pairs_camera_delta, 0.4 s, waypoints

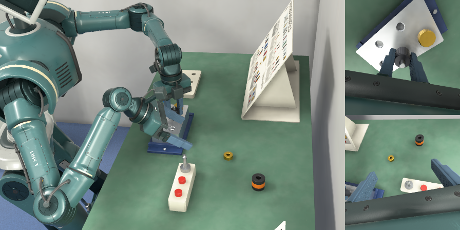R 29 46 1257, 81 40 43, 15 56 -81, 110. L 7 -8 1491, 8 82 57, 89 -32 33, 28. Base. Camera 1799, -8 -81 -58

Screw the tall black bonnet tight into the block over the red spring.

R: position x=+0 y=+0 z=+0 | L: position x=+0 y=+0 z=+0 rotation rx=-0.6 ry=-6.0 rz=-4.3 grip=+15
